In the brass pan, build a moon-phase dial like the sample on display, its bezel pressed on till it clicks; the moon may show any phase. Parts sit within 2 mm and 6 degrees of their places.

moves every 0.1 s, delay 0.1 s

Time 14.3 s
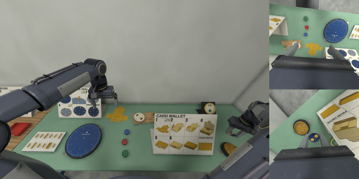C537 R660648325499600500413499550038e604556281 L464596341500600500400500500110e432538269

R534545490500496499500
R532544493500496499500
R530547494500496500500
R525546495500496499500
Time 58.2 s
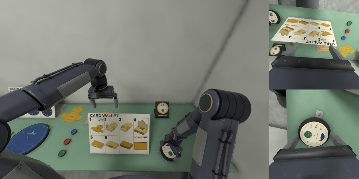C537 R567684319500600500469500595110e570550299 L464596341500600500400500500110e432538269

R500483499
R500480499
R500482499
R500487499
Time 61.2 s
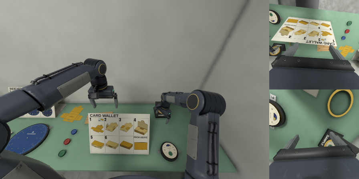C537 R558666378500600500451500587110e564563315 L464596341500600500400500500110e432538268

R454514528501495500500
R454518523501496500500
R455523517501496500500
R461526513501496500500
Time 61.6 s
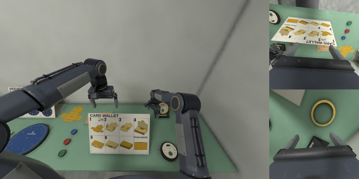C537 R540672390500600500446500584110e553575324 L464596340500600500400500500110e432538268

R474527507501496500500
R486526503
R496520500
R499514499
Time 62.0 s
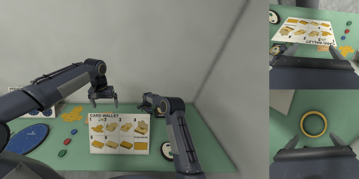C537 R530683392500600500442500582110e548583328 L464596340500600500400500500110e432538268

R501507499
hold
hold
R500499499
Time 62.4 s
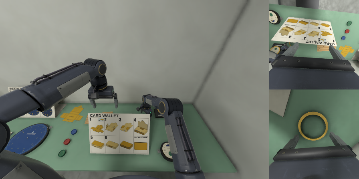C537 R530686392500600501442500582110e548584329 L464596340500600500400500500110e432538268

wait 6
R501499499
hold
hold
R501499499
hold
R501500499
R501505499
R500510498
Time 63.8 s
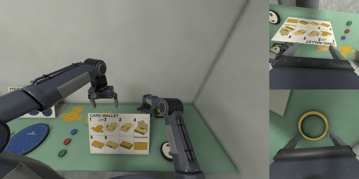C537 R531687392500600501442500582110e548585329 L464596340500600500400500500110e432538268

R498510496
R495507495
R492504493
R491502492
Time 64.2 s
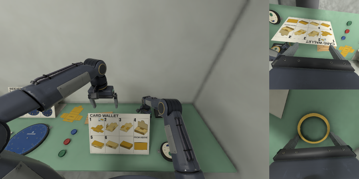C537 R529690391500600501442500582110e547586329 L464596340500600500400500500110e432538268

R492500493
R493499494
R496499496
hold
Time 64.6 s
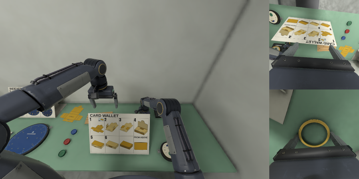C537 R526690389500600501442500582110e545585328 L464596340500600500400500500110e432538268

hold
R500499499500500500460
R500499499500500500460
R500499499500500500460
hold
R501500499500500500460
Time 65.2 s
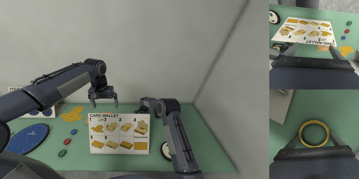C537 R526690389500600501442500582108e545585328 L464596340500600500400500500110e432538268

R501499499500500501490
R501499499500500500490
R500500500500500500490
hold
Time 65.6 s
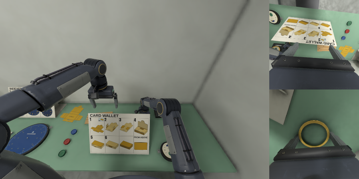C537 R526690389500600501442500582108e545585328 L464596340500600500400500500110e432538268

R500499499
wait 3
R500493499
R500486499
R500477499
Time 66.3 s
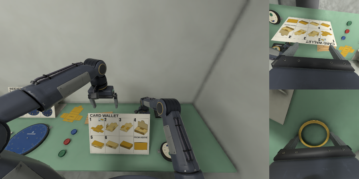C537 R526689389500600500442500582108e545583328 L464596340500600500400500500110e432538268

R500474499
R500478499
R501485499
R501493499
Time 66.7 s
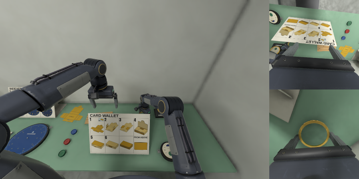C537 R526680389500600501442500582108e546578326 L464596340500600500400500500110e432538268

hold
hold
R505489498
R513479498
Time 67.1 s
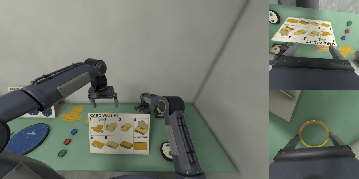C537 R526678389500600500442500582108e547577325 L464596340500600500400500500110e432538268

R526468497
R537465495
R546466492
R552472488
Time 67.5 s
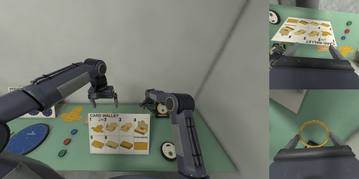C537 R540665387500600501442499582108e555568320 L464596340500600500400500500110e432538268

R552483480
R549493471e532482481
R541503461
R532510453
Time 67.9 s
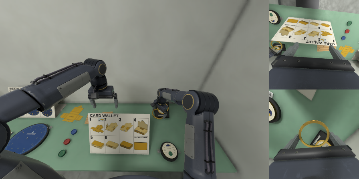C537 R560662376500600501442499582108e568559311 L464596340500600500400500500110e432538268

R521513447
R514513444
R508512443
R505511441499500500500
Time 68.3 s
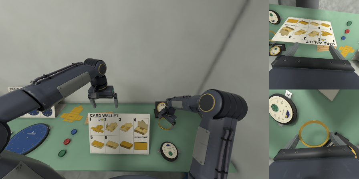C537 R567668354500600501442499582108e573552300 L464596341500600500400500500110e432538269

R502509440
R501508442
R499509444
R498511448
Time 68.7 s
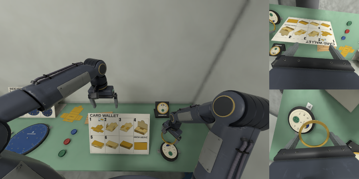C537 R567672331500600501442499582108e574546291 L464596341500600500400500500110e432538269

R498515461
R499518476
R500518489
R500515496
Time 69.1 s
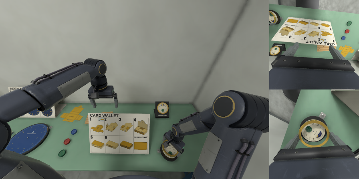C537 R567679319500600500442500582108e573547293 L464596341500600500400500500110e432538269

R500508498
R500502499
hold
hold
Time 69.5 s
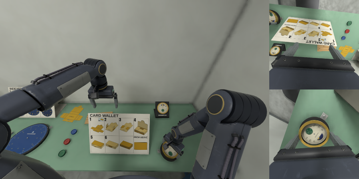C537 R567681319500600500442500582108e572548296 L464596341500600500400500500110e432538269

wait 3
R500502499
R500504499
R500505500
R500503500
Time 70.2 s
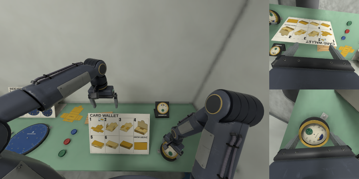C537 R567683319500600500442500582108e572549297 L464596341500600500400500500110e432538269

R500502500
hold
hold
R499499500
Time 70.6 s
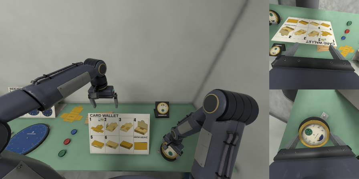C537 R567684319500600500442500582108e572550298 L464596341500600500400500500110e432538269

R499499499
R498500498
R499500497
hold
R501499498
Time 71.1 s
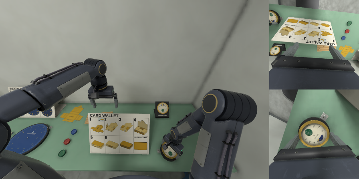C537 R566684319500600500442500581108e571550298 L464596341500600500400500500110e432538269

R502499499
hold
R501500501
R500501500
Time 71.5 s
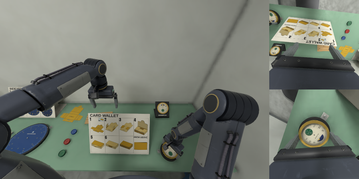C537 R567684319500600500442500581108e572550298 L464596341500600500400500500110e432538269

R499501499
R499502499
R499502499
hold
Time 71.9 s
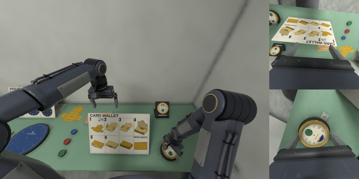C537 R567685319500600500442500582108e571550299 L464596341500600500400500500110e432538269

hold
R500500499
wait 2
R500501499
R500502499
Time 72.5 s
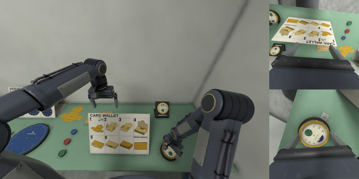C537 R567685319500600500442500582108e571550300 L464596341500600500400500500110e432538269

R500503499
R500504499
R500505499
R500507499
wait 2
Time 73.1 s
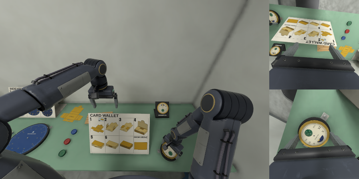C537 R567685320500600500442500581108e571551301 L464596341500600500400500500110e433538269

R500504499
R500502499
R500500499
R500498499
R500496499
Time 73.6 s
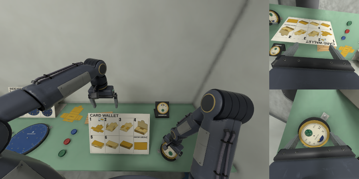C537 R567685319500600500442500581108e571550300 L464596341500600500400500500110e432538269

R500494499
hold
hold
hold
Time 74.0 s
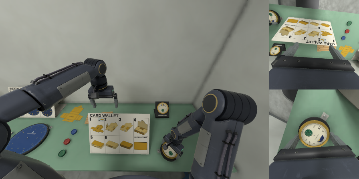C537 R567684319500600500442500582108e571550299 L464595341500600500400500500110e432538269

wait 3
R499501499
R499503499500500500514
R500502499
hold
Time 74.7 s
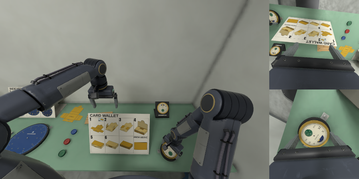C537 R567685319500600500442500582108e571551300 L464596341500600500400500500110e432538269

R500495499
R500489499
R499480499
R499471499
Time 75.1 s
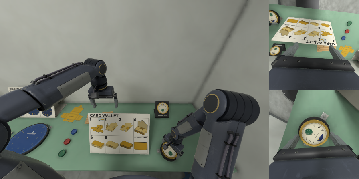C537 R566681319500600500442500581110e572548295 L464596341500600500400500500110e432538269

R500458499
R500449499
R499444500
R499446500
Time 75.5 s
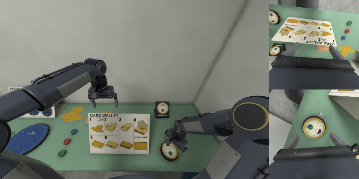C537 R566662319500600500442500582110e576539274 L464596341500600500400500500110e432538269

R499452500
R499461499
R500471499
R500481499
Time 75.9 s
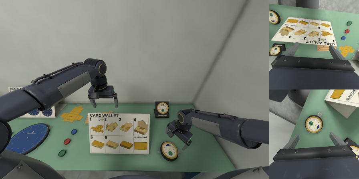C537 R566645319500600500442500582110e581538259 L464596341500600500400500500110e432538269

R500491499
R500497499
hold
hold
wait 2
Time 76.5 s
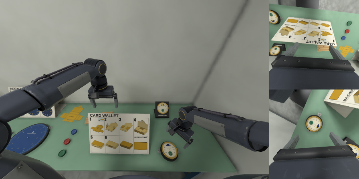C537 R566643319500600500442500582110e581538258 L464596341500600500400500500110e432538269

hold
hold
hold
R499500499
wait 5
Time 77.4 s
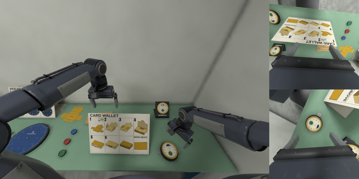C537 R566643319500600500442500582110e581538258 L464596341500600500400500500110e432538269

hold
hold
hold
hold
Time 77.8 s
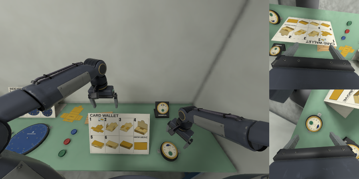C537 R566643319500600500442500582110e581538258 L464596341500600500400500500110e432538269

done
